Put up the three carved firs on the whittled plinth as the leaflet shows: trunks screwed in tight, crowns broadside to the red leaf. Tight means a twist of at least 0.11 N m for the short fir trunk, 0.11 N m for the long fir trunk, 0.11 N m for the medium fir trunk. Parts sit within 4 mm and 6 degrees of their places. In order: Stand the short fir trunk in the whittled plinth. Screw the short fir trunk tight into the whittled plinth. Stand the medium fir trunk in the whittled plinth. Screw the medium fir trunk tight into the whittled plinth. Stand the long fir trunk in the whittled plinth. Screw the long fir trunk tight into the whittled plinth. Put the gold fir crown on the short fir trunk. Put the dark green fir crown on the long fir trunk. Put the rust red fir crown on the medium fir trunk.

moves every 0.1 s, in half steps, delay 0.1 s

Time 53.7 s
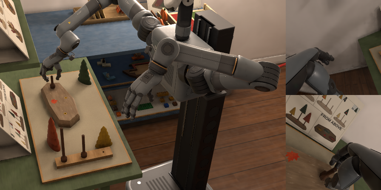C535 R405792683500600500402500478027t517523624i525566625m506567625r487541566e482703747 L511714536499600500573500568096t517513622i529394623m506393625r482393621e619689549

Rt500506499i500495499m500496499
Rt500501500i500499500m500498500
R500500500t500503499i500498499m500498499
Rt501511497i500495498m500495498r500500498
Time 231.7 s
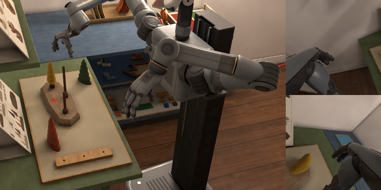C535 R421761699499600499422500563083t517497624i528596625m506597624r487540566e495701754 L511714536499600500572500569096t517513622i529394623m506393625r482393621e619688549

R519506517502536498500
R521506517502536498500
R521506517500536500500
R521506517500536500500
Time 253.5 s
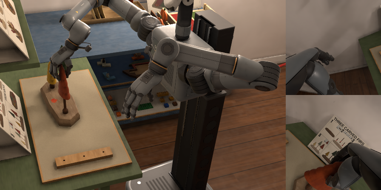C535 R427756634500600497413498451020t516524624i525561625m506560625r486543556e470700735 L511714536499600500572500569096t517513622i529394623m506393625r482393621e619688549

hold
R500508500
R500516500
R502516500
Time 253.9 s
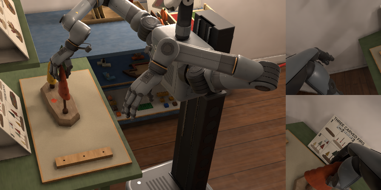C535 R427757634500600497413498451020t516524624i525561625m506560625r486543556e469700735 L511714536499600500572500569096t517513622i529394623m506393625r482393621e619688549

R502512500
R500508500
R500504500
hold
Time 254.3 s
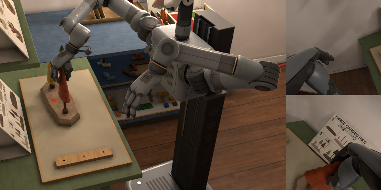C535 R427759634500600497413498451020t516524624i525561625m506560625r486543556e469701735 L511714536499600500572500569096t517513622i529394623m506393625r482393621e619688549

hold
R500502500t501507498i500497499m500496498
Rt501500500i500499500m500499500
Rt500499500i500501500m500501500
Rt500499500i500502500m500502500
Rt500499500i500503500m500503500
Rt500498500i500503500m500503500
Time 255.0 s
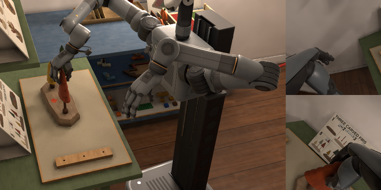C535 R427760634500600497413498451024t516521624i525563625m506562625r486543556e469701734 L511714536499600500572500569096t517513622i529394623m506393625r482393621e619688549

Rt500493500i501511500m500512500r500499504
Rt500489500i501515500m500516500r500499505
Rt500485500i502519500m500519500r500499505
Rt500485500i502517500m500517500r500499505
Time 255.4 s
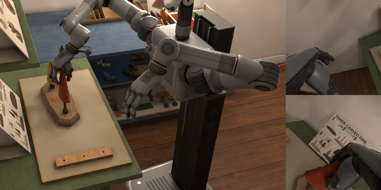C535 R427760634500600497413498451045t516514624i526575625m506575625r487542560e469701734 L511714536499600500572500569096t517513622i529394623m506393625r482393621e619688549

Rt500491500r500499505
Rt500498500r500499504
Rr500499503
hold
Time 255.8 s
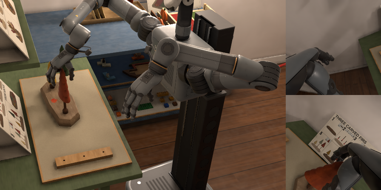C535 R427760634500600497413498451068t516504624i527589625m506589625r487540566e469701734 L511714536499600500572500569096t517513622i529394623m506393625r482393621e619688549

hold
R500498500
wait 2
R500492502
R500482502
R502470500
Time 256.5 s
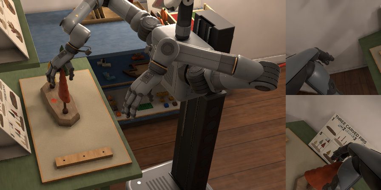C535 R427758635500600497413498451068t516505624i527589625m506589625r487540567e470701735 L511714536499600500572500569096t517513622i529394623m506393625r482393621e619688549

R502462500
R500452500
R500444500
R502434500
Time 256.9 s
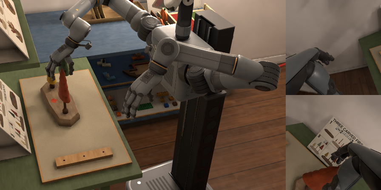C535 R427749635500600497413498451068t516505624i527589625m506589625r487540567e471699735 L511714536499600500572500569096t517513622i529394623m506393625r482393621e619688549

R506424502502500500500
R522428507
R542442513502500500500
R551454516504500500500
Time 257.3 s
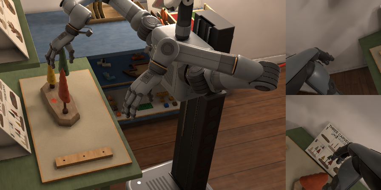C535 R431734635500600498413499451068t516505624i527589625m506589625r487540567e473696736 L511714535500600500572500569096t517513622i529394623m506393625r482393621e619688549

R551464516
R545472516
R540478513502500498500
R526486509
